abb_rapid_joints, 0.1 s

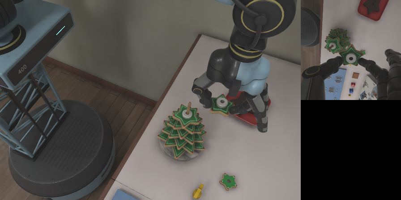R joints 5 31 5 89 -2 60 -4, 777 -10 279, 0 2 -100, 100 8 1, 38, tips 0 -32 176, 30 97 176, 0 29 178, -30 98 175. Torso joints 505. Camera 746 -380 759, -23 54 -81, 92 39 0
MoveAbsJ [4.8,31.3,5.0,88.9,-1.8,59.7,-4.4], vmax, fine, tool0;
g_MoveTo 38.4;
Set_thumb [0.0,-32.3,175.7];
Set_index [30.3,97.2,175.7];
Set_middle [0.0,29.4,177.6];
Set_ring [-30.3,97.9,175.4];
Set_torso [505.1];

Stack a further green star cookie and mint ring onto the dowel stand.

MoveAbsJ [5.4,27.5,5.2,95.4,-1.4,57.6,-4.8], vmax, fine, tool0;
g_MoveTo 23.7;
Set_thumb [0.0,-26.9,174.6];
Set_index [30.3,97.0,175.7];
Set_middle [0.0,21.9,175.9];
Set_ring [-30.3,97.5,175.6];
